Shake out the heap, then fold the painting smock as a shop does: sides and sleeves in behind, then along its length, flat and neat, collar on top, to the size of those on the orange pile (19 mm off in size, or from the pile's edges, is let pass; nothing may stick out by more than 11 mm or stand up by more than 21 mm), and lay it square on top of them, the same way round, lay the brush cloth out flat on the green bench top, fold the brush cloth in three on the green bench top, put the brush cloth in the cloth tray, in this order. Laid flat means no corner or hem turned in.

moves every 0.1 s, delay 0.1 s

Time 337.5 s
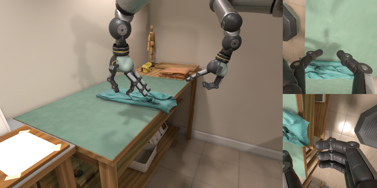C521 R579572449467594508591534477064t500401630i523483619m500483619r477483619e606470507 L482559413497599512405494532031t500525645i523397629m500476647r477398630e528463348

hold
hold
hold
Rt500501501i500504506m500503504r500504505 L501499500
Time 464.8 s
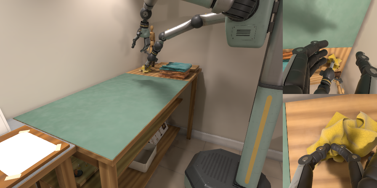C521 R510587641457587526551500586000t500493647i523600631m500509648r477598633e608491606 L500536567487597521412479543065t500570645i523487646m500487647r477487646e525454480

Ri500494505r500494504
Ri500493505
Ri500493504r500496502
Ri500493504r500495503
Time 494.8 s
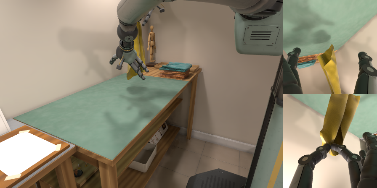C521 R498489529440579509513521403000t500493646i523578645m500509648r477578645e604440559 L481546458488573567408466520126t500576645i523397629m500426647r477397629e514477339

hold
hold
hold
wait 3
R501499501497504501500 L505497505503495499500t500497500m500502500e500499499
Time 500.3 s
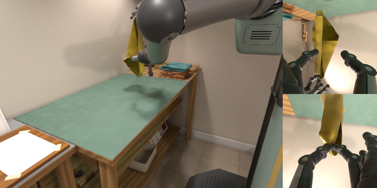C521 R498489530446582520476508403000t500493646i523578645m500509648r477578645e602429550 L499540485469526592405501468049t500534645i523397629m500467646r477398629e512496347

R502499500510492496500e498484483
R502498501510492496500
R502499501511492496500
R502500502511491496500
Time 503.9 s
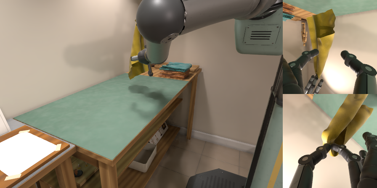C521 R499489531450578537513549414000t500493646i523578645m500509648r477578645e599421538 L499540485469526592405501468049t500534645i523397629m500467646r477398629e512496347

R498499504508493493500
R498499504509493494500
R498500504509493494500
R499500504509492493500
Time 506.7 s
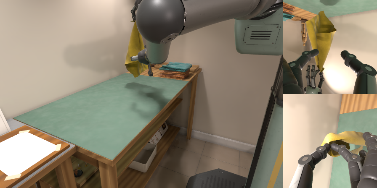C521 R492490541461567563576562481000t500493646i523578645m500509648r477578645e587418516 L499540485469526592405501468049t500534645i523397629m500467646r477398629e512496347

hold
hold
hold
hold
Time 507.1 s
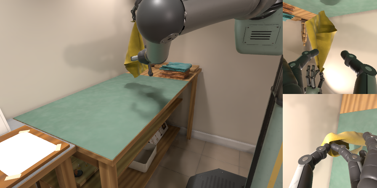C521 R492490541461567562577562482000t500493646i523578645m500509648r477578645e587418516 L499540485469526592405501468049t500534645i523397629m500467646r477398629e512496347

hold
hold
R502500494499500501500 L499494485494504499500
R503501487497500502500 L497489470489508498500e512467471
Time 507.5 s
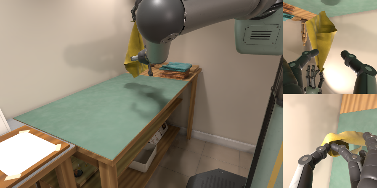C521 R492490540460567562577562482000t500493646i523578645m500509648r477578645e587418516 L500540484471527592405501469049t500534645i523397629m500467646r477398629e512496347

R504500483497500502500 L496488463487509498500
R504500484497501502500 L496489463487509498500
R502500484497500503500 L496488464486509498500
R502501485497500503500 L497489464486509497500
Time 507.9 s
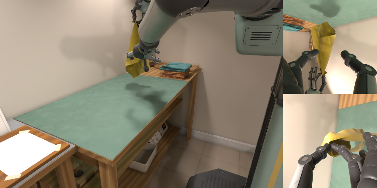C521 R493490533459569559574563478000t500493646i523578645m500509648r477578645e588418516 L497535468483544588402499482049t500534645i523397629m500467646r477398629e519484333

R502501486497500502500 L496489464486509497500
R503502485497500502500 L495490465486509497500
R503503481496500503500 L493490474489507499500
R503503479496501503500e496498493 L493492484492505502500
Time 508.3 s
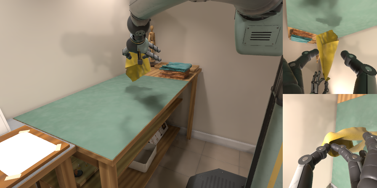C521 R493491526456570556572565475000t500493646i523578645m500509648r477578645e588417515 L495532453496561579400500495049t500534645i523397629m500467646r477398629e526479326

R504504478496501502500 L493494489494504503500
R504505478496500502500 L493494490494503503500
R504506479496500503500 L494494491494503503500
R504505479496501503500 L494494492494504502500
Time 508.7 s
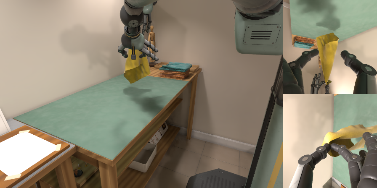C521 R494494516454571552569566471000t500493646i523578645m500509648r477578645e587416513 L491529447498568574400496501049t500534645i523397629m500467646r477398629e526476326

R505505479497501503500 L494495491494504502500
R505506478497501503500 L494494491494503503500
R505505477496501503500e499498487 L494494490495503503500
R505503478496500503500e502494483 L494495490495503503500
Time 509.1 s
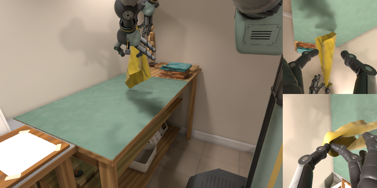C521 R495497506451572549565568466000t500493646i523578645m500509648r477578645e585417510 L488527443499574568401492507049t500534645i523397629m500467646r477398629e524474327

R506503477496500502500 L494495490494503503500
R504505480496501502500 L494495491494504503500
R501512496 L496498497496503502500
R499517513499501500500 L498500502498501500500
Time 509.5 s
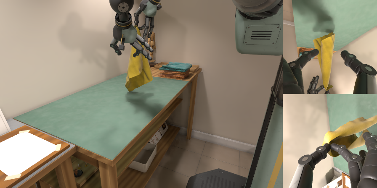C521 R496499497449573546563568462000t500493646i523578645m500509648r477578645e585416505 L485526439499578562401489513049t500534645i523397629m500467646r477398629e523472329

R499519521498501500500 L500501504498501500500
R500520522 L501501504
R500519520 L501501504499501501500
R500519518499501500500 L501501503499501501500
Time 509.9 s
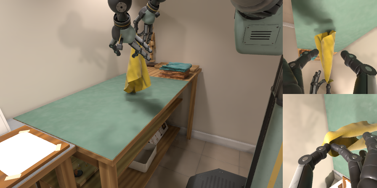C521 R495508505450574545563567460000t500493646i523578645m500509648r477578645e583419511 L484527440500580560402489515049t500534645i523397629m500467646r477398629e521471331

R499519518 L500502502499501500500
R499519520499501500500 L500502503498501500500
R500519521 L501501504498502501500
R501519521499501500500 L502501504
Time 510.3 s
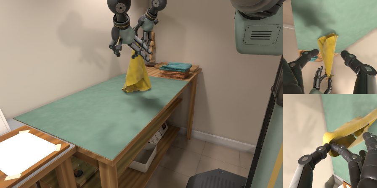C521 R494517513451574545562566458000t500493646i523578645m500509648r477578645e581424517 L484528441501581558402489517049t500534645i523397629m500467646r477398629e520471333

R501519520 L502501504
R499519519498501500500e494519519 L502501504499501500500
R499519518497502500500e494524524 L501501504
R499519519e495526523 L501501505499501501500
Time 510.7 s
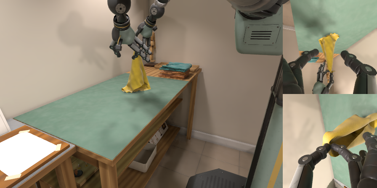C521 R493526522452576544562565456000t500493646i523578645m500509648r477578645e579430524 L484529443501582557402489519049t500534645i523397629m500467646r477398629e518470335

R499519520498501500500 L502501506
R499519519498501500500 L503501505499501501500
R499517518498502500500 L502500504e496495506
R499518518498502500500e497520514 L502500504
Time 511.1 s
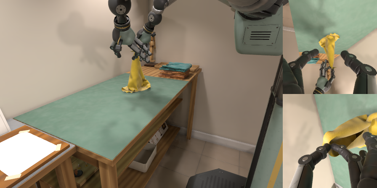C521 R492535530453577543561563452000t500493646i523578645m500509648r477578645e578439533 L484530445501583556403488520049t500534645i523397629m500467646r477398629e517470337

R498518517498501500500e499525518 L501500505499501501500
R498520518498501500500 L502502505
R498519519498501500500 L502501506499501501500
R500519518497502500500e500521513 L502501505
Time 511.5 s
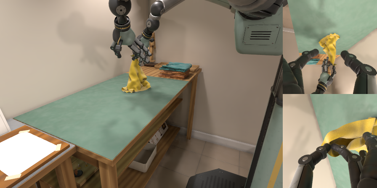C521 R490544538455579542560562449000t500493646i523578645m500509648r477578645e578447539 L484531447501583555403487521049t500534645i523397629m500467646r477398629e515469339

R500517517497502501500e503524516 L502502505499500500500
R500515517497502501500 L503503506499500500500
R500515517496502501500 L503503507499500501500
R500515516495502501500 L503503507
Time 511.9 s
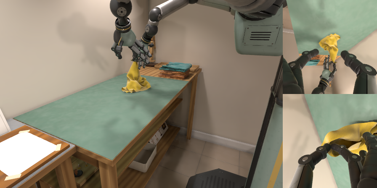C521 R489552546455581539558559444000t500493646i523578645m500509648r477578645e579455545 L484532449501584554403487522049t500534645i523397629m500467646r477398629e514469341

R501515516496502500500 L503504507
R501516516496503500500 L503504507499500501500
R500516516496503501500 L503503507
R500517516496502501500 L503502508
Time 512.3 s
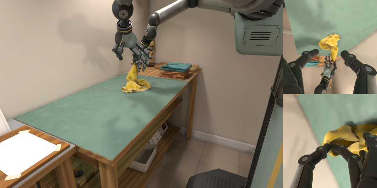C521 R489559553457583536556556438000t500493646i523578645m500509648r477578645e581461549 L485534452500585553403486522049t500534645i523397629m500467646r477398629e512469344

R500516516496502501500 L503502508499500500500
R501514516496502501500 L503503507e495496510
R501508511e502513505 L502502504
R501502504 L501499501500500501500
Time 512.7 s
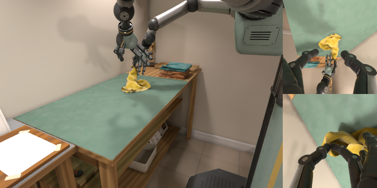C521 R489566560457584532553553434000t500493646i523578645m500509648r477578645e582467552 L485536455500585552403487522049t500534645i523397629m500467646r477398629e511468347

R502499500
hold
hold
R500501504498501501500 L504508513498493497500t500498500m500501500
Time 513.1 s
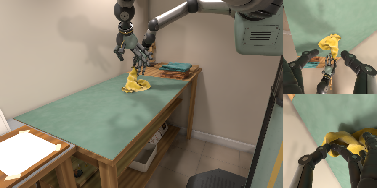C521 R489566560457584532553553434000t500493646i523578645m500509648r477578645e583468553 L485536455500585552404486522049t500534645i523397629m500467646r477398629e511468347

R499503508496502502500 L507516526497485493500t500495500m500505500
R499505510496501502500 L509518531496483493500t500491500m500508500
R499504509496501503500 L509518531496483493500t500495500m500510500
R500502508496501503500 L509517530497483493500t500495500m500505500
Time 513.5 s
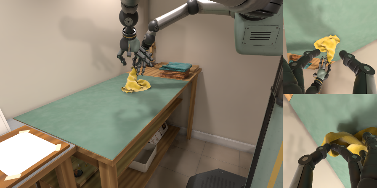C521 R488568563455585529551551430000t500493646i523578645m500509648r477578645e584470555 L488543466497588548400496502039t500529645i523397629m500472646r477398629e506469357

R500502508496501502500 L508517529497482493500t500495500m500504500
R500502508496501502500 L508518529497482493500t500493498i500502502m500508498r500501501e490504541
R499503508496501503500 L508519529497483493500t500499500i500501500m500501500r500499500
R499504507496501503500 L508518531496483494500t500498500m500503500
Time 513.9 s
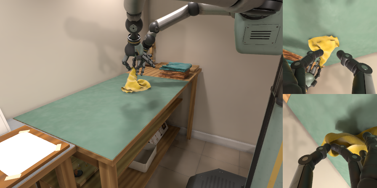C521 R487569566453585524548548426000t500493646i523578645m500509648r477578645e587472557 L491551479495590542403507475026t500524644i523398629m500480646r477398630e501471374

R500504505496501502500 L509517533495483495500t500500501i500499499m500498501
R499502505496500502500 L509515534495483496500
R499502505497501502500 L508515534496483496500
R499503504497501502500 L507516534496483496500
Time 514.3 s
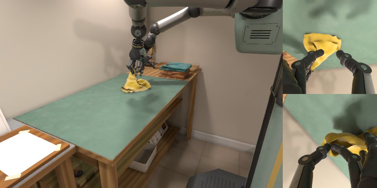C521 R486572569450585520546545423000t500493646i523578645m500509648r477578645e588474559 L494559494493594534414511450027t500524645i523397629m500479646r477399630e500474395

R499503503496501502500 L506517534495483496500r500498498
R500503505496501502500 L506516535495483496500
R499503505497501502500 L507515534496484497500
L506515525497487499500
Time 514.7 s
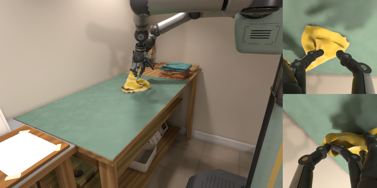C521 R485573571448584516543542420000t500493646i523578645m500509648r477578645e590477560 L496567510492597525431512429027t500523645i523397629m500479646r477399631e505479417

L504515515497490500500e516507532
L503515510497491500500
L502515510497491500500
L503516510497491500500
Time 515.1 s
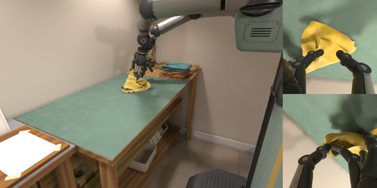C521 R485574572448584516542541420000t500493646i523578645m500509648r477578645e590477560 L498574517489598518444509418027t500523645i523397629m500479646r477399631e512482432

L503514510497492501500
L502508506
hold
hold
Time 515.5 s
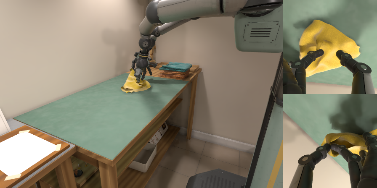C521 R485574572448584515542541419000t500493646i523578645m500509648r477578645e590477560 L498579522487598513451505413027t500523645i523397629m500479646r477399631e519486442

L500499497501499500500
hold
L501499498500500500500
hold
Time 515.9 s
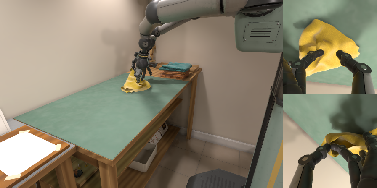C521 R485574572448584516543541420000t500493646i523578645m500509648r477578645e590477560 L498579521487598514452506412027t500523645i523397629m500479646r477399631e518487442

hold
hold
R500498497 L500499497
hold
hold
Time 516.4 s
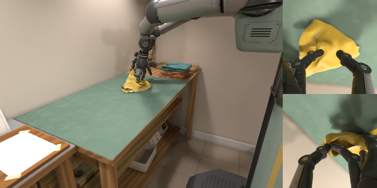C521 R485574572448584516542541419000t500493646i523578645m500509648r477578645e590477560 L498579521487598513452506413027t500523645i523397629m500479646r477399631e518486441

hold
L499505501498507501500t500498499m500502499r500498498
L496512504496513502500t500494498i500504503m500507498r500501500
L495514505496515503500t500498500i500500501m500501500r500498498
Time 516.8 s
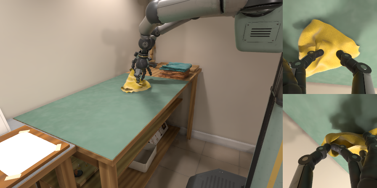C521 R485574571448584516543541420000t500493646i523578645m500509648r477578645e589477560 L498580521487598513448504415027t500523645i523397629m500479646r477399631e519487443

L495513504497515503500t500496499i500502502m500505499r500499499
L497511501498509502500t500502501i500498498m500497502r500496496
L499508499m500497501
L500506498
